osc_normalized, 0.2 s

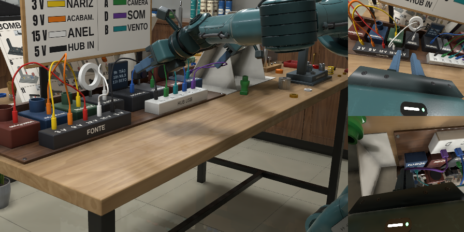R 593 -153 114, 63 13 -76, -20 98 0, 2. L 496 374 182, 86 -5 -50, -6 -100 -1, 26. Base. Camera -236 1257 385, 56 -78 -27, -81 -59 3

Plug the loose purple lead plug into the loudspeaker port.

[-0.164, -0.025, 0.049, -0.002, 0.018, -0.082, 1.00, 0.000, 0.000, 0.000, 0.000, 0.000, 0.000, 0.53, 0.000, 0.000, 0.000]
